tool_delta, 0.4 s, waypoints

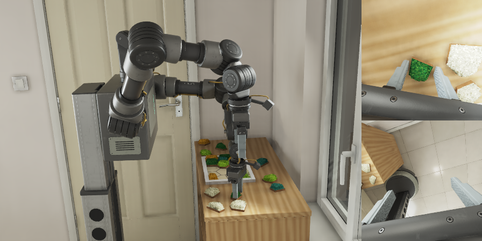R 154 462 1181, 0 100 0, -4 0 -100, 110. L 203 866 1661, 0 100 0, -46 0 -89, 50. Base. Camera 895, -2 30 95, 100 5 0

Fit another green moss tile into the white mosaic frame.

R500500500 L500500500500500500472
